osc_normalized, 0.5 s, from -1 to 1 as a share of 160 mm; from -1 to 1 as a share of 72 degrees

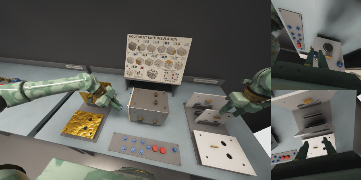R 433 -393 183, 0 -1 -100, 0 -100 1, 50. L 396 157 143, -2 -63 -78, 100 -1 -2, 15. Base. Camera 128 14 573, 69 12 -71, 18 -98 0

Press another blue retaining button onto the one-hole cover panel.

[0.000, 0.000, 0.000, 0.000, 0.000, 0.000, 0.09, 0.056, -0.030, 0.022, -0.047, -0.014, 0.003, 1.00, 0.000, 0.000, 0.000]
